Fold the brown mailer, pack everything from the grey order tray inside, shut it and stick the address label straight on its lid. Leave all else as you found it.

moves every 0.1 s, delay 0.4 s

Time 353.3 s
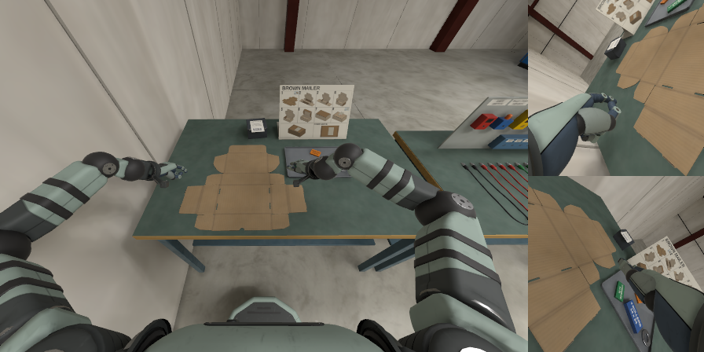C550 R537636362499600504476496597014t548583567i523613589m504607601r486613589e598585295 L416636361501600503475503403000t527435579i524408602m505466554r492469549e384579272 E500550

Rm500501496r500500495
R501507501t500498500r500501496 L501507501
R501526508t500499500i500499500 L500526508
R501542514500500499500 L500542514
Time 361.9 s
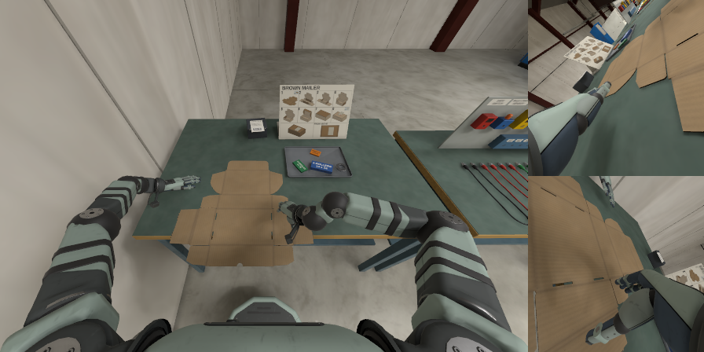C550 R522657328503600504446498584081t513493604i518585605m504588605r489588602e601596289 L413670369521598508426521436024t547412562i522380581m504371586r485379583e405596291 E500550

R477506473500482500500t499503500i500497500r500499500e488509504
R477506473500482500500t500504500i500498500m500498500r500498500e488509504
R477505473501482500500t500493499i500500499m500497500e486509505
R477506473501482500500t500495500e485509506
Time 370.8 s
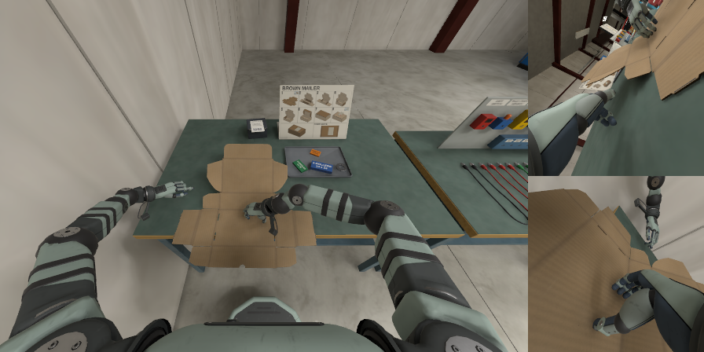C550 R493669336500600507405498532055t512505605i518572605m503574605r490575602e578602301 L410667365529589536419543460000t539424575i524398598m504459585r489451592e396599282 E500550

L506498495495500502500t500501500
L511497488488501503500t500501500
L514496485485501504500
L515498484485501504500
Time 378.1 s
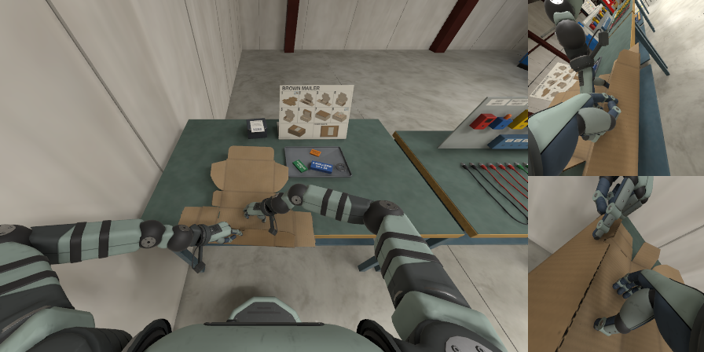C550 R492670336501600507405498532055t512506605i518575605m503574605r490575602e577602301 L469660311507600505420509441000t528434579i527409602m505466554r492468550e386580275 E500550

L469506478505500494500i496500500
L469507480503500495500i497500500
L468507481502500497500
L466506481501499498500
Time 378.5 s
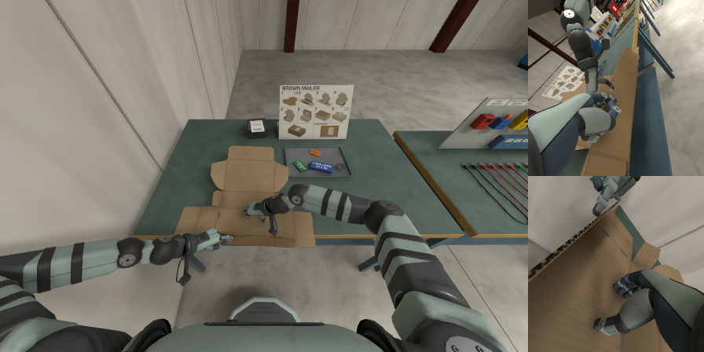C550 R493670336501600507405498532055t511506605i517574605m503574605r490575602e578602302 L461659304515598512421519441000t528434579i525406602m505466554r492468549e379581261 E500550

L464504481i502501500
L462500483500500500500e502490464
L474498490
L491500496
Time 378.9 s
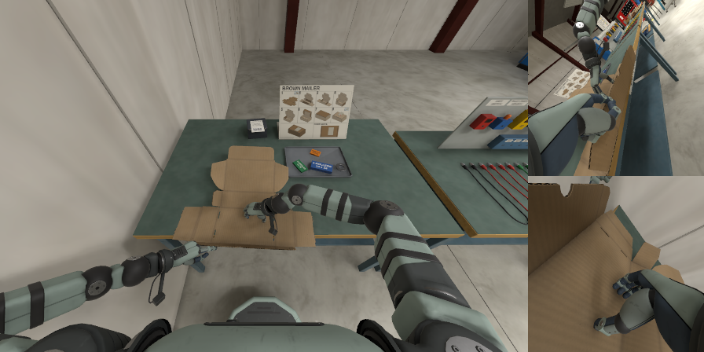C550 R493670336501600507405498532055t511506605i517574605m503574605r490575602e578602302 L445663295522596517423527442000t528434579i521406602m505466554r492468549e375579235 E500550

L500500500i501500500
hold
hold
hold
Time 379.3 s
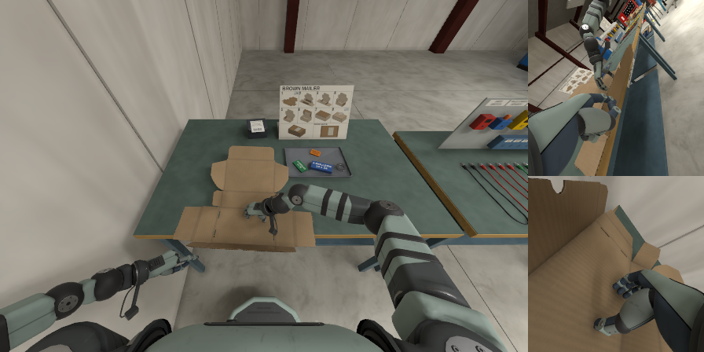C550 R493670337501600507405498532055t511506605i517574605m503574605r490575602e578602302 L433663290522596517423528442000t528434579i523407602m505466554r492468549e376576225 E500550

L501500501
L501500502
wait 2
L501500500
hold
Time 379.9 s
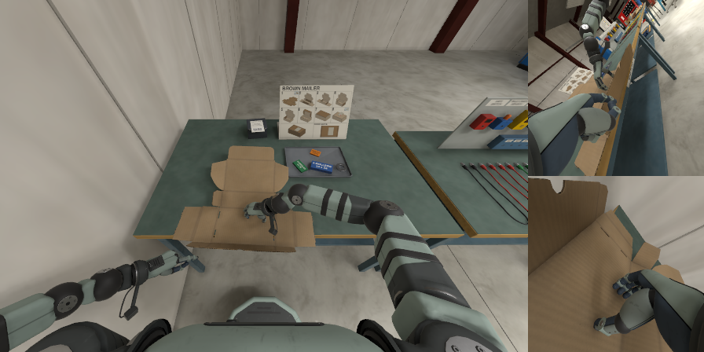C550 R493670337501600507405498532055t511506605i517574605m503574605r490575602e578602302 L433663290522596517423528442000t528434579i524407602m505466554r492468549e376576225 E500550

L494500503500501500500
L478498509500503500500
L464498515499504501500
L458498517499505501500
L466503516499505501500
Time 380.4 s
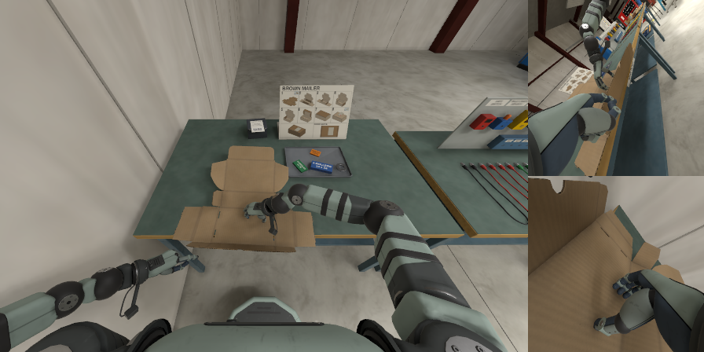C550 R493670337501600507405498532055t511506605i517574605m503574605r490575602e578602302 L433663291522596516423528442000t528434579i524407602m505466554r492468549e376576225 E500550

L488517509
L508523504500502501500
L522516500
L525504503
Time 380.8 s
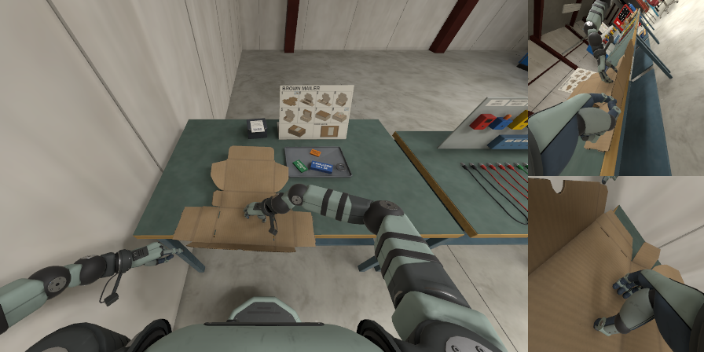C550 R493670337501600507405498532055t511506605i517574605m503574605r490575602e578602302 L416663298522596514419526448000t528434579i524407602m505466554r492468549e376577229 E500550

L515493512
L505487522500502500500
L504487527500506499500
L508488527500510500500
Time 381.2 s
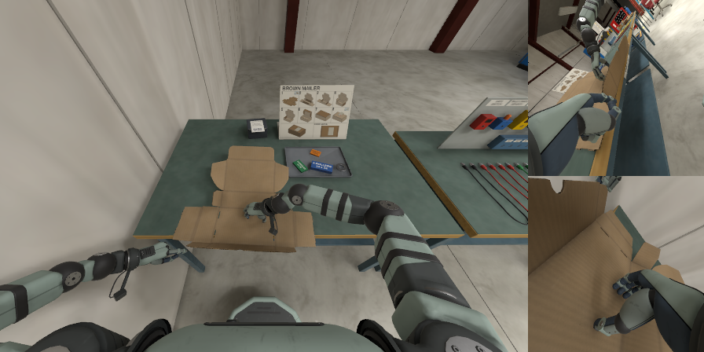C550 R493670336501600507405498532055t511506605i518574605m503574605r490575602e578602301 L422670299522597513418526449000t528434579i524407602m505466554r492468549e375578235 E500550

L514489526500512500500
L519490524500512500500
L522492521500511500500
L525494517500512500500i499499500
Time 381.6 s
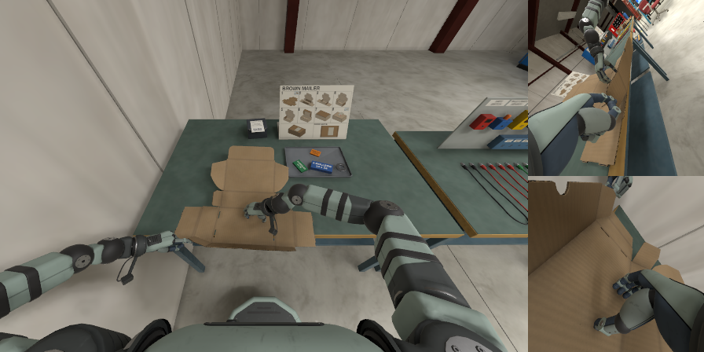C550 R493670337501600507405498532055t511506605i517574605m503574605r490575602e578602302 L425665308523596512415526455000t528434579i525408602m505466554r492468549e375579241 E500550

L528496511500513500500
L530500506500513500500
L530505500500514500500i500498499
L528509494500514500500
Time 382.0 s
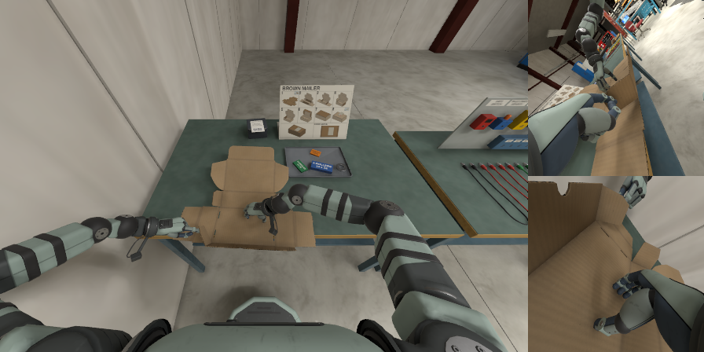C550 R493670336501600507405498532055t511506605i517574605m503574605r490575602e578602301 L433661318525597508408526471000t528434579i524409602m505466554r492468549e377579255 E500550

L523513487500509500500i501498499
L517512486500504501500
L509506491
L502498502
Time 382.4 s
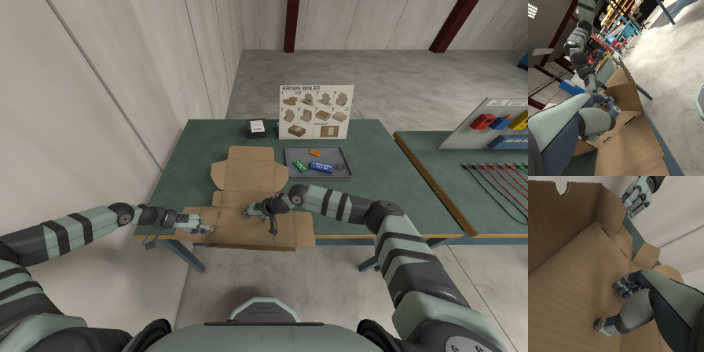C550 R493670336501600507405498532055t511506605i518574605m503574605r490575602e578602301 L445662319526596503404526491000t528434579i523408602m505466554r492468549e382580267 E500550

L497488515i501500500
L495481521500498500500e501496502
L494481517500491501500
L493484510499485503500
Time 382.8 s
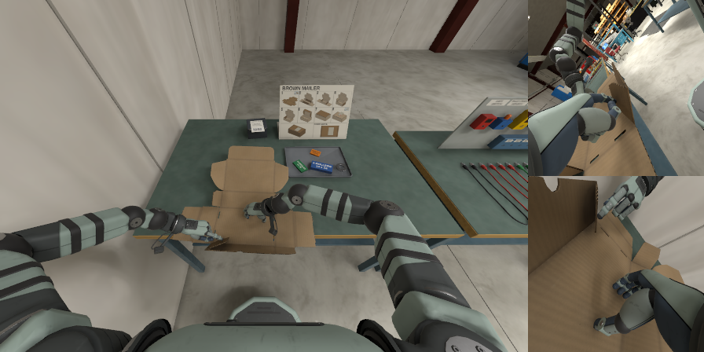C550 R493670336501600507405498532055t511506605i518574605m503574605r490575602e578602301 L451666315526597501403526497000t528434579i524407602m505466554r492468549e384581271 E500550

L494484508499483504500i500501500
L496486509499486505500
L502489514499495507500
L507492517498502508500
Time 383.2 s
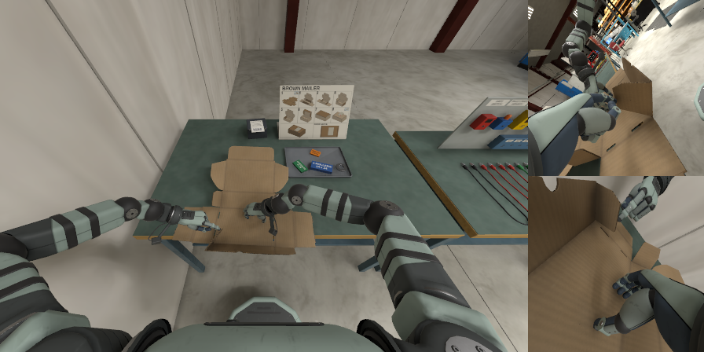C550 R493670336501600507405498532055t512506605i518574605m503574605r490575602e578602301 L448659322524597503404525488000t528434579i525407602m505466554r492468549e383580270 E500550

L509494518498504509500
L507495514498504508500
hold
L501499501
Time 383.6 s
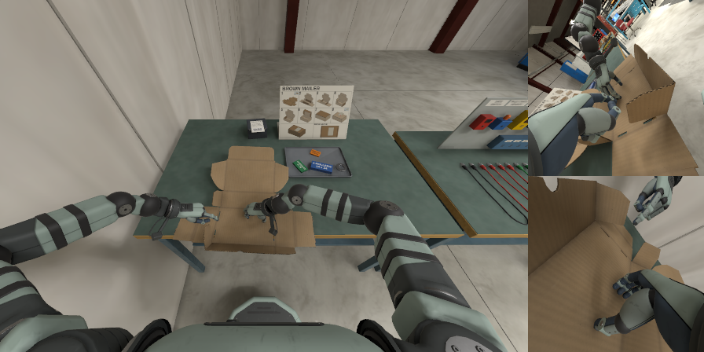C550 R493670336501600507405498532055t511506605i517574605m503574605r490575602e578602302 L447654327515599504405516474000t528434579i525408602m505466554r492468549e382577268 E500550

hold
hold
Lt500501501i499500500
Lt499510511i498500501m500501507r500501502
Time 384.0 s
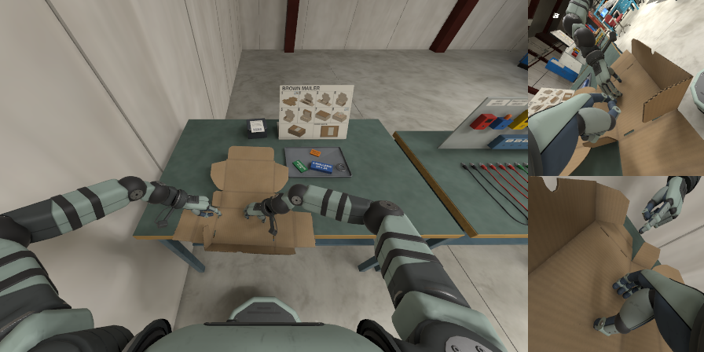C550 R493670336501600507405498532055t512506605i518574605m503574605r490575602e577602301 L448652331507600502403507478000t528434579i525408602m505466554r492468549e386574276 E500550

Lt496530524i496501502m500495529r500503516
Lt492553526i495505503m499474546r498484546
Lt489560517i495503502m498446543r498454551
Lt489547505m499448525r498440536
Lt491532497r499457512
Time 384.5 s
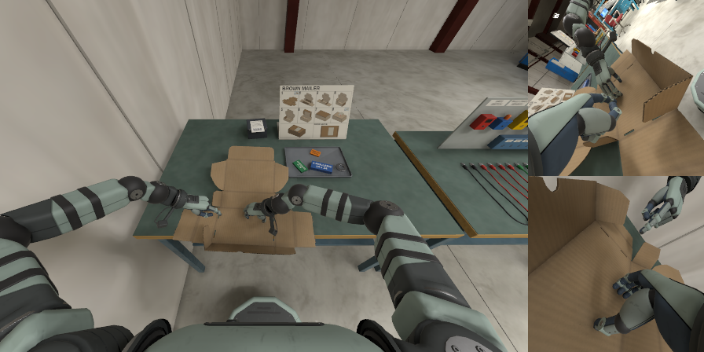C550 R493670336501600507405498532055t511506605i518574605m503574605r490575602e578602301 L448652331507600502403507478000t527443589i523407602m505468562r492470553e386574276 E500550

Lt495516496m500486499
Lr500491498
L502499500t499501500i500504501m500500499r500496498
R509504495500501500500 L511496501499502501500t500495501i500507501m500505500r500501499
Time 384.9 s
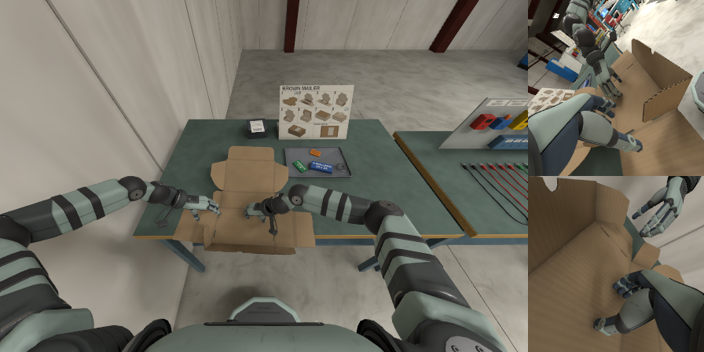C550 R493670336501600507405498532055t511506605i518574605m503574605r490575602e578602301 L448652331507600502403507478072t516499606i518411604m503418606r490424604e386574276 E500550

R514492494500503500500e513499496 L523492503498504502500t500491501i500510501m500508500r500507500
R520480495500504501500e521493495 L530488504497505502500t500489501m500510501r500510500
R526471496500503501500m500501501e524486495 L532487503497505502500t500491500i500505500m500506500r500504500
R531468497e527482493 L528488502497504502500i500505500m500505500r500504500
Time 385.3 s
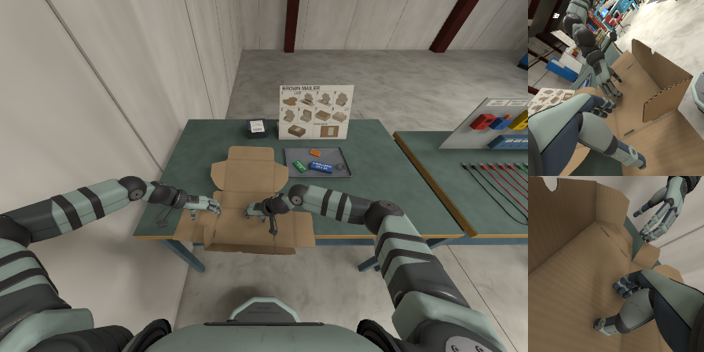C550 R493670336501600507405499533055t511507605i518575605m503574605r490575602e578602301 L449652331507600502403507478080t512509604i518413605m503411605r490412602e386574276 E500550

R534467499e528481491 L523491501498503502500t500497499m500505500r500504500
R537471501500501501500 L514495500499502501500t500502499i500504500m500503500
R539476503500502501500 Lt500504499i500501500m500501500r500499500
R542485508500505503500 L501500499500501500500t500499500m500501500r500501500
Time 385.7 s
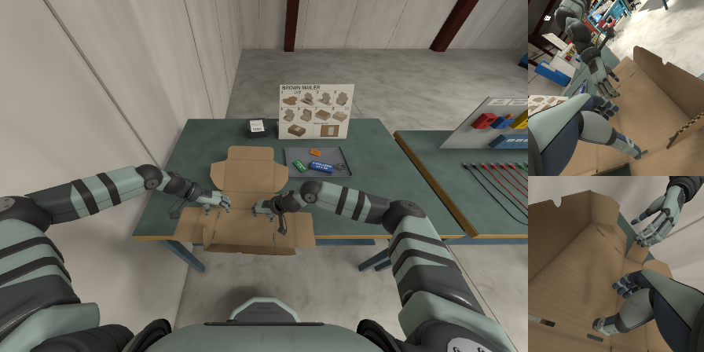C550 R502660334501600507407498537057t512505605i518574605m503574605r490575602e586599298 L461647332504600497401503485063t512498607i518422605m503421605r490421602e392571283 E500550

R545496512500508505500 L501501499t501487500i500507500m500504500
R547502514500509506500e526503473 L501501499t500501500i500499500m500501500r500499500
R547503515501509507500 L500501499t500501500r500501500
R547504514501509507500 L500502499i500496500
